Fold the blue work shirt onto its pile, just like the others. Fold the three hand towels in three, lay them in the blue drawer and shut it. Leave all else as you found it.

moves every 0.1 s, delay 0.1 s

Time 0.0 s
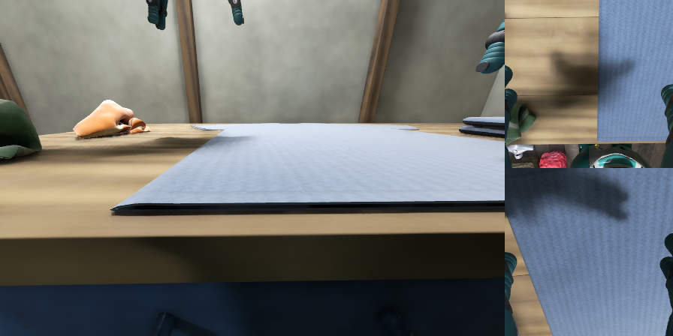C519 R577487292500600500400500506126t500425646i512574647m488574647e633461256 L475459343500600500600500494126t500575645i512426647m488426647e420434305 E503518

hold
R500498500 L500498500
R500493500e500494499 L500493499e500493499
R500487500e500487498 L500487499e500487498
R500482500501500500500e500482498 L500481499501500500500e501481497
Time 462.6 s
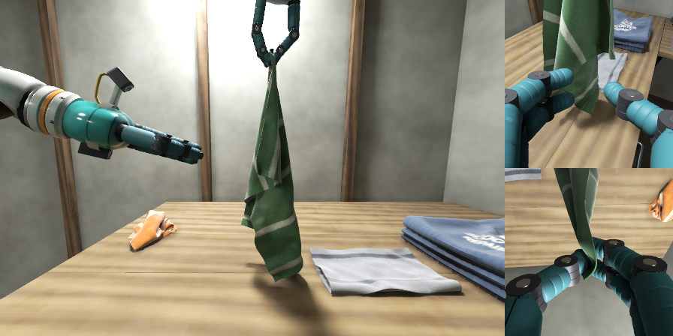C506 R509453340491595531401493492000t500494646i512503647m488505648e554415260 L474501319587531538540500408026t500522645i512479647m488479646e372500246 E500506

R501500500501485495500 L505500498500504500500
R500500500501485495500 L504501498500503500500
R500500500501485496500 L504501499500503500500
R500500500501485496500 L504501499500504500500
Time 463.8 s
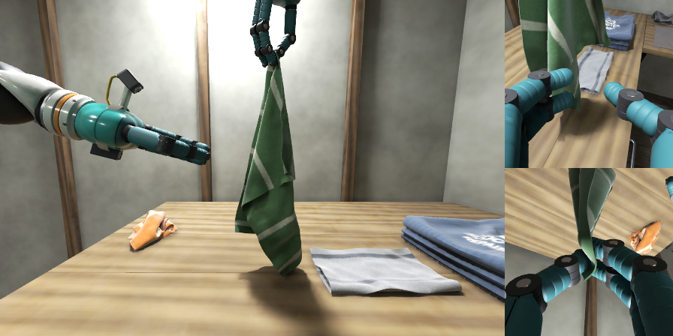C506 R510453340490595529413505451000t500494646i512503647m488505648e554417262 L478501318591531529530500405026t500522645i512479647m488479646e375503249 E500506

hold
hold
hold
hold
hold
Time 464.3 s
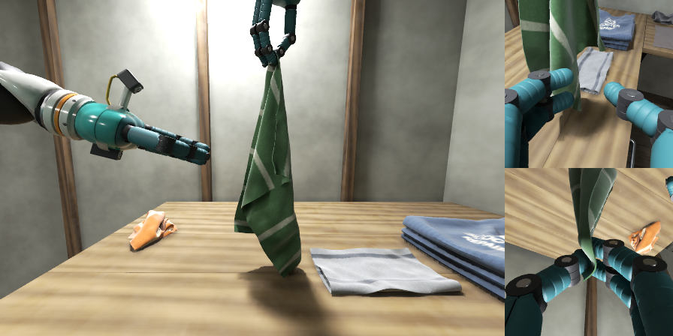C506 R510453340490595529413505451000t500494646i512503647m488505648e554417262 L478501318591531529530500405026t500522645i512479647m488479646e375503249 E500506

hold
hold
hold
hold
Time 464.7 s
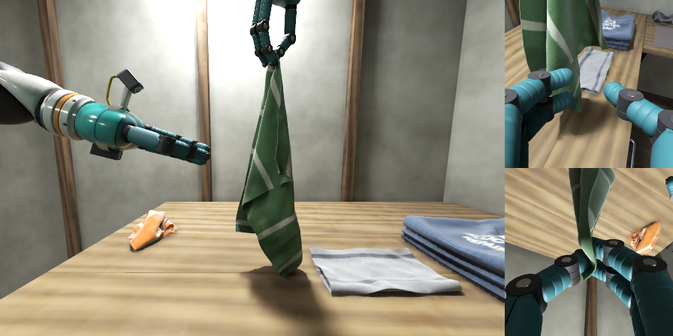C506 R510453340490595529413505451000t500494646i512503647m488505648e554417262 L478501318591531529530500405026t500522645i512479647m488479646e375503249 E500506

hold
hold
hold
hold
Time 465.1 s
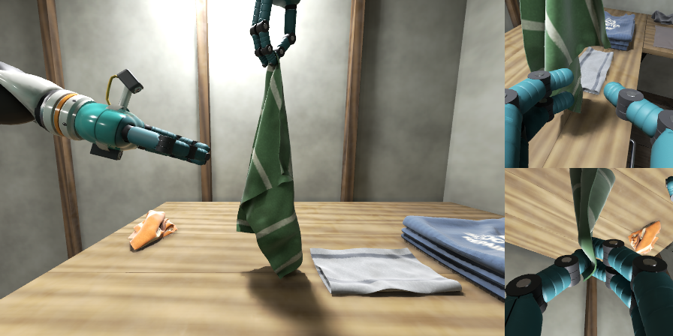C506 R510453340490595529413505451000t500494646i512503647m488505648e554417262 L478501318591531529530500405026t500522645i512479647m488479646e375503249 E500506

hold
hold
hold
hold
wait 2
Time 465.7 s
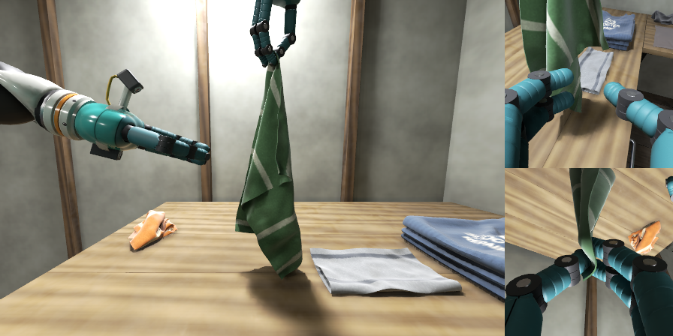C506 R510453340490595529413505451000t500494646i512503647m488505648e554417262 L478501318591531529530500405026t500522645i512479647m488479646e375503249 E500506

hold
hold
hold
hold
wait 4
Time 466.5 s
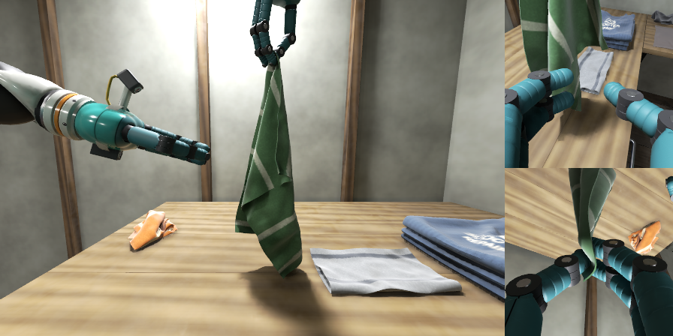C506 R510453340490595529413505451000t500494646i512503647m488505648e554417262 L478501318591531529530500405026t500522645i512479647m488479646e375503249 E500506

hold
hold
hold
hold
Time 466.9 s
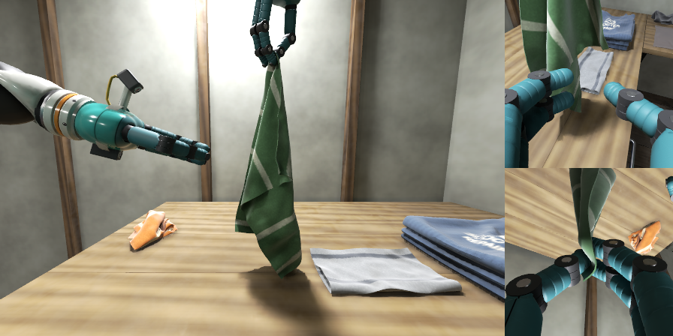C506 R510453340490595529413505451000t500494646i512503647m488505648e554417262 L478501318591531529530500405026t500522645i512479647m488479646e375503249 E500506

hold
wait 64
L503501497499496499500
L506501494498492498500
L510501491497489498500
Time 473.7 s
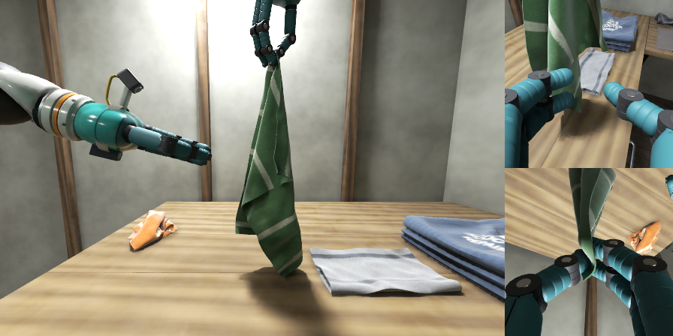C506 R510453340490595529413505451000t500494646i512503647m488505648e554417262 L479502317590530532534499406026t500522645i512479647m488479646e375502248 E500506

L514501489496487497500e495485498
L517501490496486497500e502500502
L519500493497487497500
L520500496497486496500
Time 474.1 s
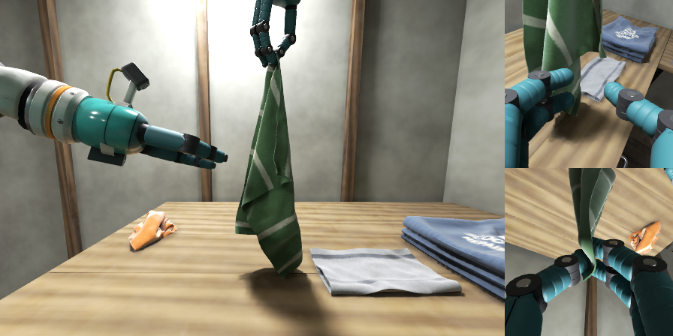C506 R510453339490595529413505451000t500494646i512503647m488505648e554417262 L485502313583529547551493414026t500522645i512479647m488479646e373499247 E500506

L523500498496485496500
L526499501496484496500
R500499500501499500500 L529498504496484496500
L527499505497486497500
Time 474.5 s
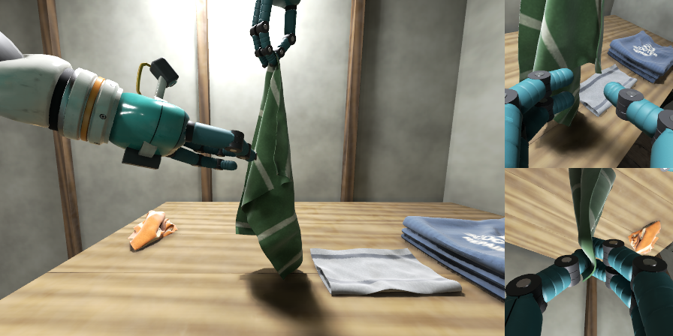C506 R509453340490595529413505451000t500494646i512503647m488505648e554417262 L495502313573528563568485428026t500522645i512479647m488479646e386515254 E500506

R500500500500500500500 L521499505498489498500
L513499503499494499500
L505500501
hold
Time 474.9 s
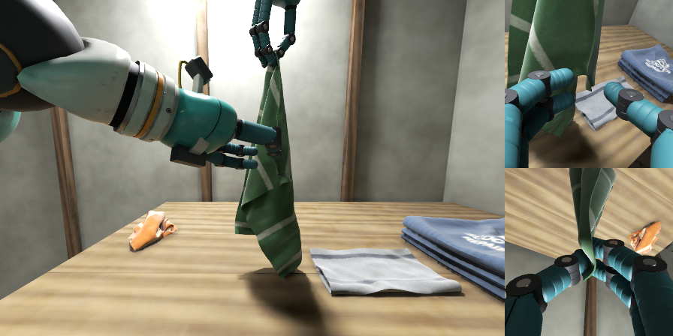C506 R509453340490595529413505451000t500494646i512503647m488505648e554417262 L503501315565528571576481438026t500522645i512479647m488479646e402524262 E500506

R500500500
hold
hold
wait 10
L505502506
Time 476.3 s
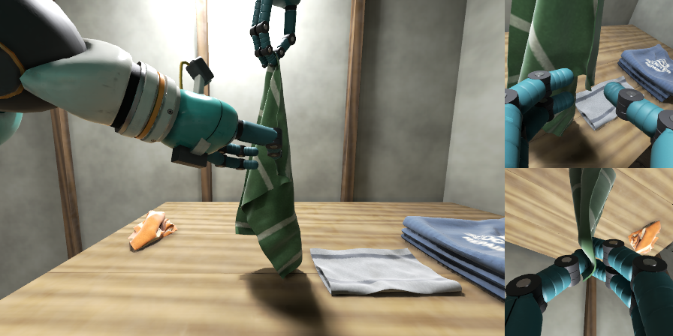C506 R509453340490595529413505451000t500494646i512503647m488505648e554417262 L503502315565528571576481438026t500522645i512479647m488479646e402524262 E500506

L511504512
L513505514
L512505514
L511506513
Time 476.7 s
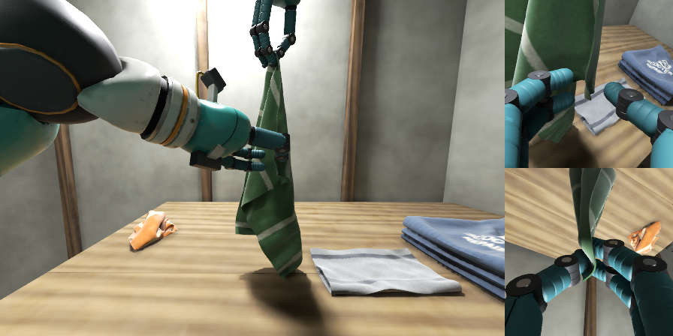C506 R509453340490595529413505451000t500494646i512503647m488505648e554417262 L507503319565528571576481438026t500522645i512479647m488479646e406524263 E500506

L511505512
L507503507
hold
L500500500
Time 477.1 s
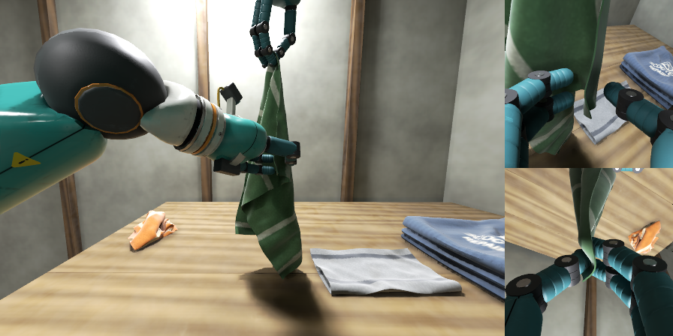C506 R509453340490595529413506451000t500494646i512503647m488505648e554417262 L511505324565528571576481438026t500522645i512479647m488479646e410525265 E500506

hold
Lt500496500i500504500m500504500
Lt500497500i500502500m500501500
Lt500493498i500505499m500505499
Lt500499500i500501500m500501500
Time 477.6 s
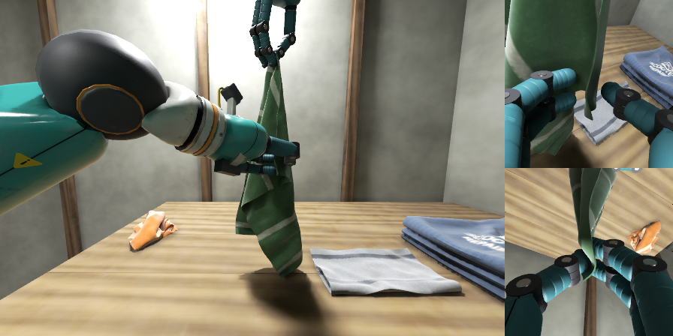C506 R509453340490595529413505451000t500494646i512503647m488505648e554417262 L511505324565528571576481438021t500519645i512481647m488481646e410525265 E500506

Lt500495499i500504499m500504499
Lt500499501i500502501m500502501
Lt500497501i500504501m500504501
Lt500501500i500500501m500499500
Lt500494498i500505498m500504498
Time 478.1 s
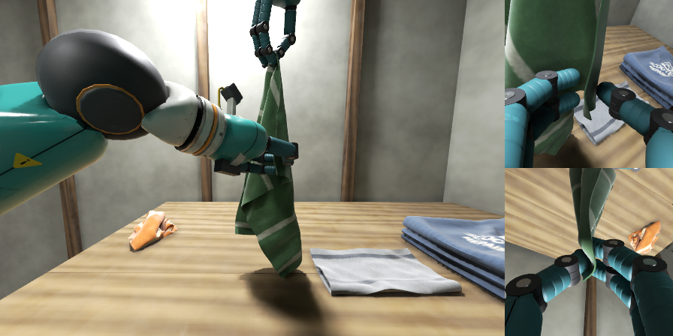C506 R509453340490595529413505451000t500494646i512503647m488505648e554417262 L511505324565528571576481438013t500515645i512485647m488485647e410525265 E500506

Lt500499500i500501500m500501500
Lt500496499i500504499m500504500
Lt500500501i500502501m500501501
Li500501500
Lt500497499i500503499m500502499
Lt500498500i500502500m500503500
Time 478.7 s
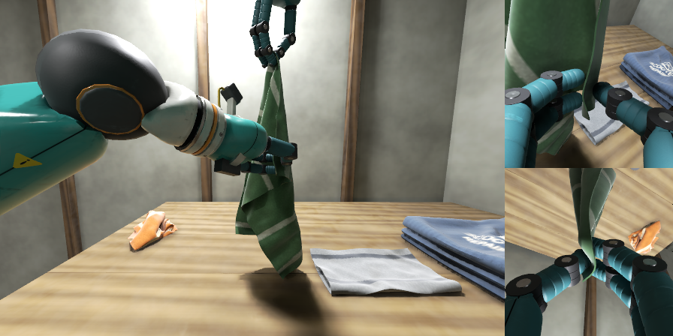C506 R509453340490595529413505451000t500494646i512503647m488505648e554417262 L511505324565528571576481438005t500511645i512489646m488488646e410525265 E500506

Lt500497499i500503499m500503499
Lt500494497i500506498m500505498
Lt500489495i500509496m500508496
Lm500507497
Lt500493497i500506498
hold
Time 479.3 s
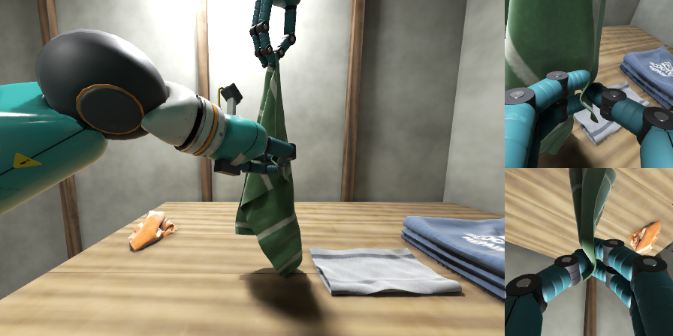C506 R509453340490595529413505451000t500494646i512503647m488505648e554417262 L511505324565528571576481438000t500506642i512494645m488493644e410525265 E500506

hold
hold
Lm500505498
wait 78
Re498498498
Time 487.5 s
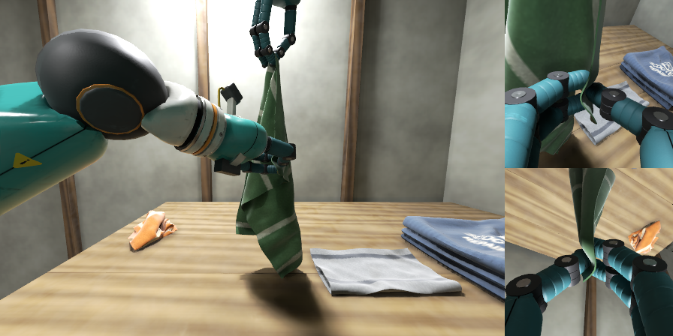C506 R509453340490595529413505451000t500494646i512503647m488505648e554417262 L511505324565528571576481438000t500506643i512494645m488494644e410525265 E500506

hold
Re494496495
hold
R501499501500500503500 L498500501
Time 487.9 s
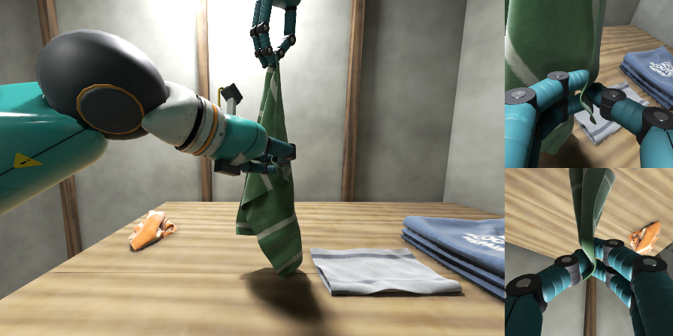C506 R510454340490595529413505451000t500494646i512503647m488505648e553417261 L511505324565528571576481438000t500506643i512494645m488494644e410525265 E500506

R503505503499500508500 L496504503499501502500
R504504505498499513500 L494502506499502504500
R505503505498499516500 L493501506499503505500
R505504506498500518500 L492502505499503505500
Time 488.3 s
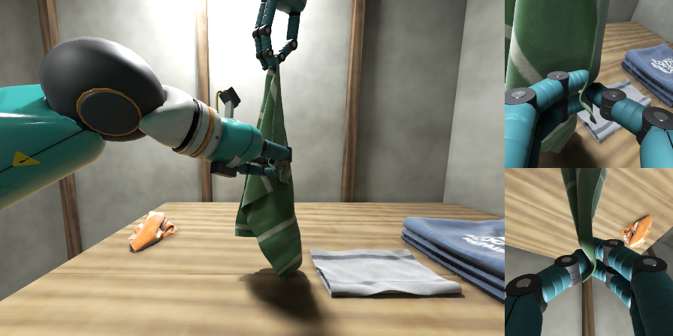C506 R510455341479594528413495450000t500494646i512503647m488505648e558417261 L510506325565530570576483437000t500506643i512494645m488494644e408523265 E500506

R505504505498501518500 L491501505499503505500
R505505504498501518500 L491501506499503506500
R504504504498502519500 L491501506499503506500
R505504504498503518500 L492500505499503505500
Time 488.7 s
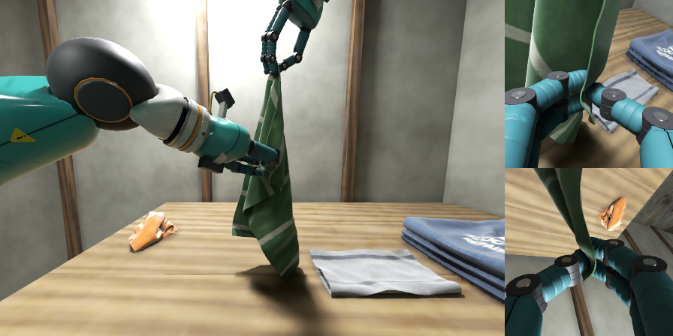C506 R511457343455585525418471452000t500494646i512503647m488506648e572421263 L506507328565536567574488434000t500506643i512494645m488494644e403516267 E500506

R505505504498504518500 L491500505499503505500
R504505503497504518500 L491499505499503506500
R505505503497505517500e525511499 L491499504499504506500
R505505503497506517500e524511497 L491499504499504506500e491483504
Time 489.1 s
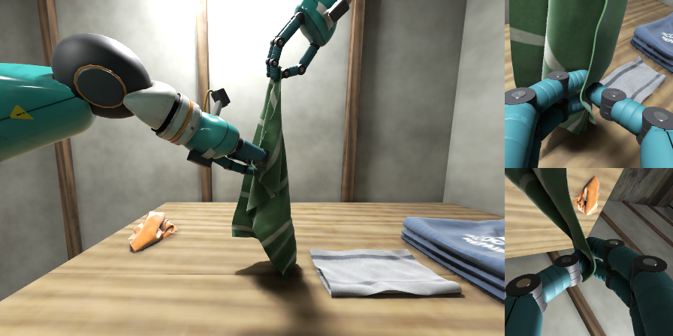C506 R513458344434571526426447458000t500494646i512503647m488506648e585427263 L502507330565543563572493431000t500506643i512494645m488494644e399510268 E500506

R504506502497506517500 L491499504499503506500e492482503
R504501501497507517500 L492494504499503506500e494481502
R505507502495508516500 L491499504498504506500
R505505501495509515500 L491498504499504506500
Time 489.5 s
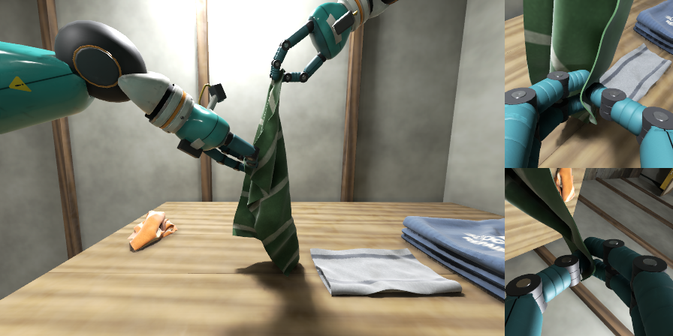C506 R514459346421554530438428467000t500494646i512503647m488506648e595431262 L498506331564550559568498427000t500506643i512494645m488494644e396502269 E500506

R504505501495509514500 L491497504499504507500
R504504500495510514500 L491495504499504507500
R504504500495511514500 L491495504498504507500
R504503500494512513500 L491495503498504507500
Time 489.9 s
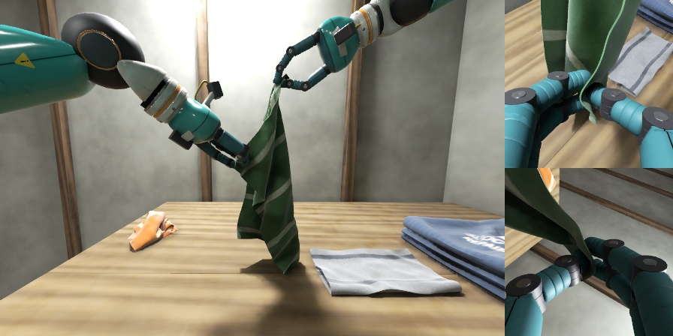C506 R516461346416538539452414481000t500494646i512503647m488506648e603437259 L494505333562557554564504423000t500506643i512494645m488494644e394496270 E500506

R504504500493512511500 L491494503499504507500
R503504499493513510500 L491493503499504508500
R503503499493514509500 L491492503498504508500
R503501499492514508500 L492491503498505508500
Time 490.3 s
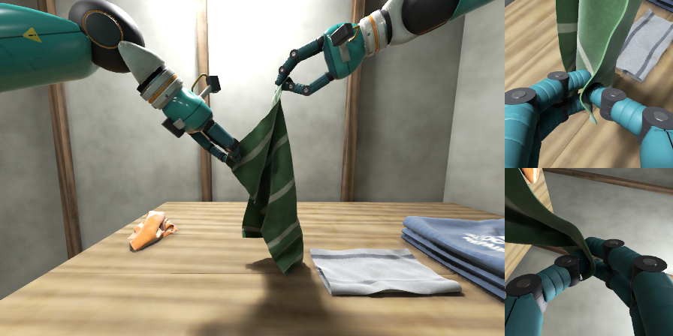C506 R518463346419528551466406498000t500494646i512503647m488506648e609439256 L490503334558565549558509419000t500506643i512494645m488494644e394489271 E500506

R503501499492514506500 L491490504499505508500
R503501498492515504500 L491489504499505509500
R503500498491516503500 L491488503498505509500
R503500496490516502500 L491486501498505509500
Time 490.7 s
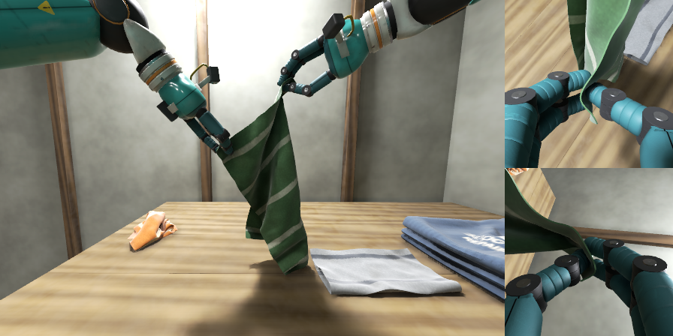C506 R520463346429527565477404516000t500494646i512503647m488506648e608432252 L486498336553573543550514415000t500506643i512494645m488494644e396483273 E500506

R504500494490515501500 L491486500498505509500
R503499492489514500500 L492485497498505510500
R503499490489514499500 L492485494498505510500
R503498490491512498500e467467480 L493487494499504508500
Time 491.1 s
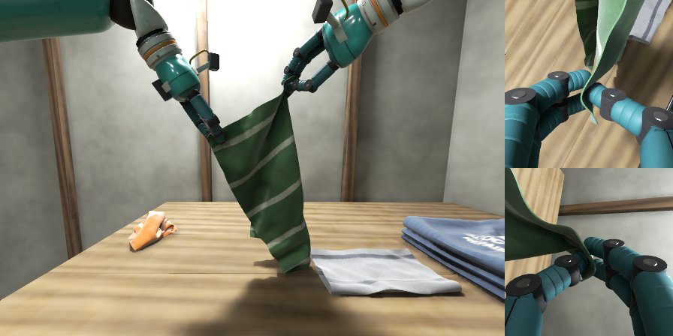C506 R521463344444537575485407535000t500494646i512503648m488505648e597416245 L482492336546581537541518411000t500506643i512494645m488494644e399475275 E500506

R502498492493508497500e477480486 L495491495499503505500
R501498494495506498500e485487490 L497493495499503504500
R502501495495506498500e489492493 L497496496499502504500
R500495492495505498500e492491490 L498488495501502504500
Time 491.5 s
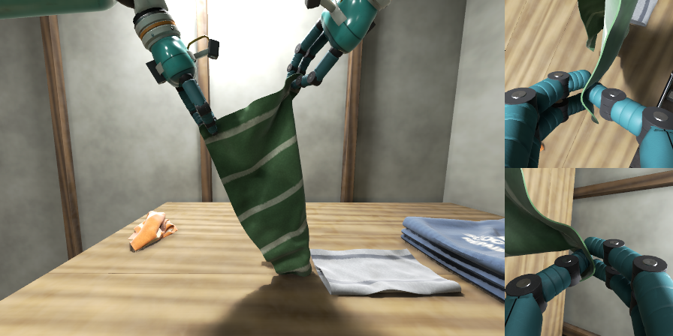C506 R523464341456547577488412547000t500494646i512503648m488505648e587407239 L479489333540586533534519408000t500506643i512494645m488494644e400470276 E500506

R502503490492506497500e491493493 L496494492498503505500
R500495486492507496500e494493489 L496484490499504506500
R501503484489508495500e502500497 L495490488498504507500
R501498481487508495500e509503499 L495483486499505508500
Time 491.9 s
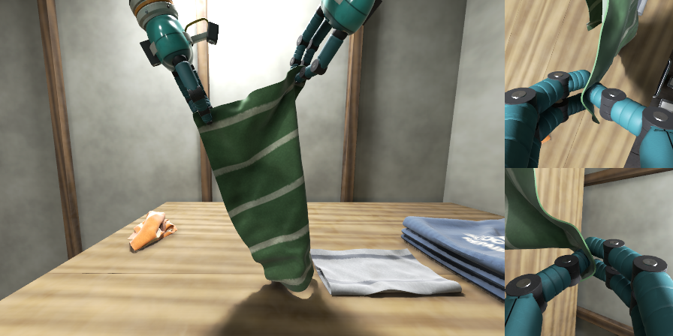C506 R524462336466556576489418556000t500494646i512503648m488505648e583403235 L478484330535589530529521407000t500506643i512494645m488494644e401466276 E500506

R502494478486509494500e507502499 L495479483499505509500
R503499476485509494500e504503503 L495482481498505509500
R502499476484508494500e502504506 L495483480498505509500
R501495476484507495500e501503505 L497480480499505509500e504472493
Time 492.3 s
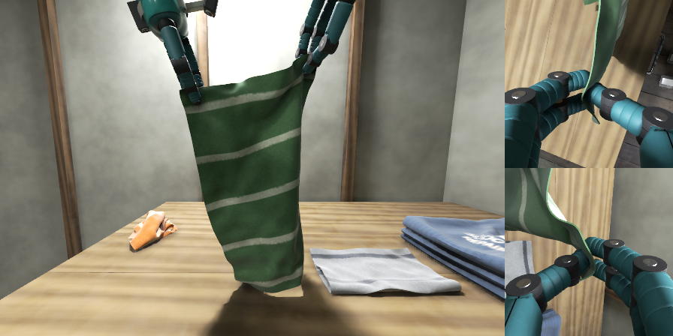C506 R525462327480573566491432573000t500494646i512504648m488505648e586404235 L475476322525593527519522404000t500506643i512494645m488494644e403458276 E500506

R502497476483507496500e500503508 L497482480498504508500e502467489
R503497476483506497500e500504509 L498481479498504508500e502468488
R503498477482505497500e500506511 L498482479498505508500e504472490
R502497478482504498500e500507513 L498482480498504507500e505475490
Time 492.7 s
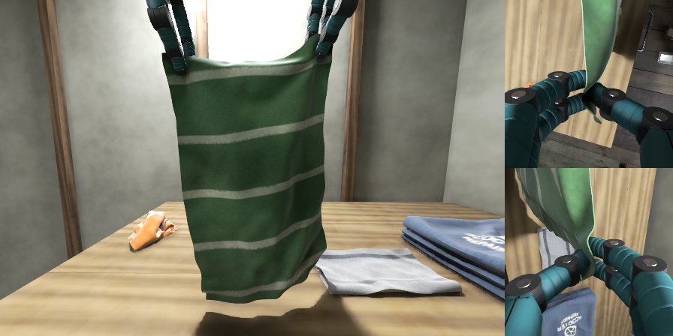C506 R526461315491588547496453588000t500494646i512504648m488505648e586406237 L473468313515596524509522403000t500506643i512494645m488494644e404446272 E500506

R501496479483503499500e499507512 L499482482499504506500e505476489
R501497483487503499500e499505509 L500486486499503505500e505480491
R501500489490502499500e499505509 L500492491499502504500e504488495
R501499495 L500495496
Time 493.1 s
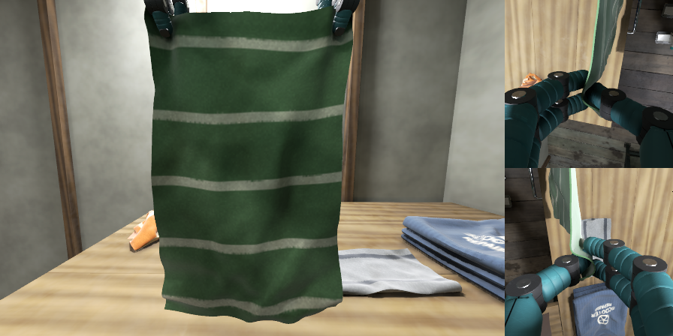C506 R527460306495597525500475597000t500494646i512504648m488505648e586409242 L473461305507598521501521402000t500506643i512494645m488494644e406436267 E500506

L500498499
R500500500
hold
hold
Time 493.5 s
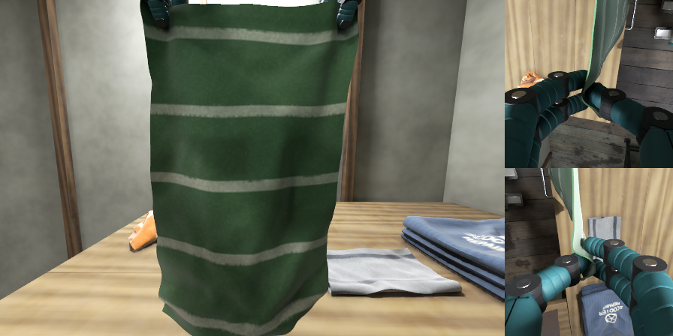C506 R527459304495598521500479598000t500494646i512504648m488505648e586409243 L473460304505598521500521402000t500506643i512494645m488494644e407434267 E500506

hold
hold
hold
hold
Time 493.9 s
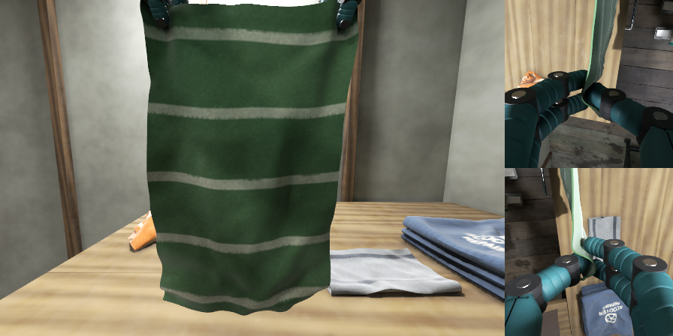C506 R527459304495598521500479598000t500494646i512504648m488505648e586409243 L473460304505598521500521402000t500506643i512494645m488494644e407434267 E500506

hold
hold
hold
hold
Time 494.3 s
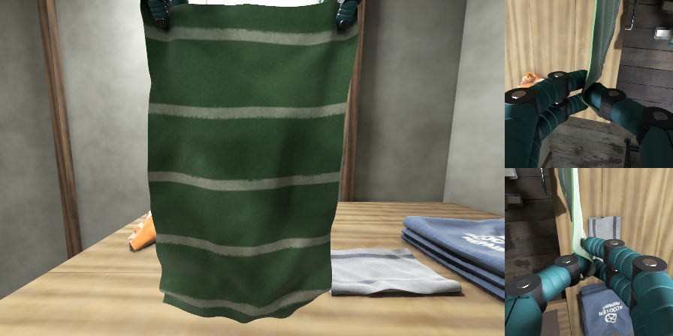C506 R527459304495598521500479598000t500494646i512504648m488505648e586409243 L473460304505598521500521402000t500506643i512494645m488494644e407434267 E500506

hold
hold
hold
hold
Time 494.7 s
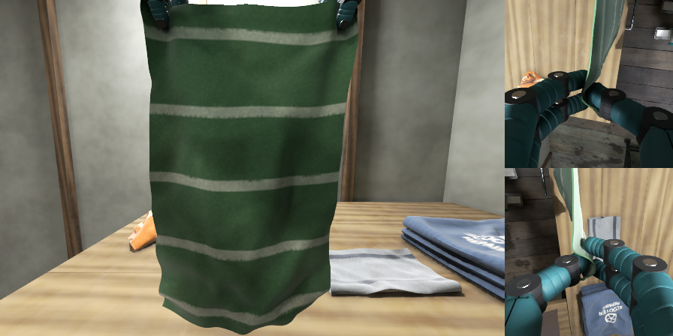C506 R527459304495598521500479598000t500494646i512504648m488505648e586409243 L473460304505598521500521402000t500506643i512494645m488494644e407434267 E500506

hold
hold
hold
hold
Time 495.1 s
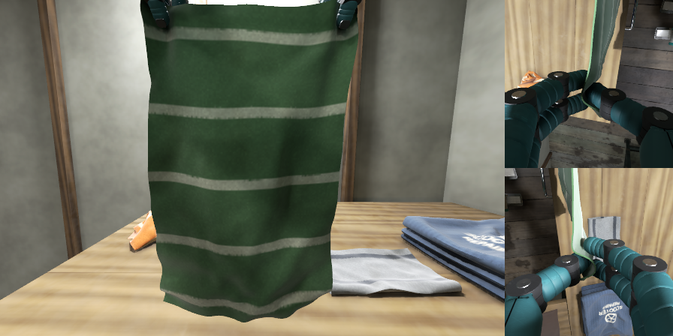C506 R527459304495598521500479598000t500494646i512504648m488505648e586409243 L473460304505598521500521402000t500506643i512494645m488494644e407434267 E500506

hold
hold
hold
hold
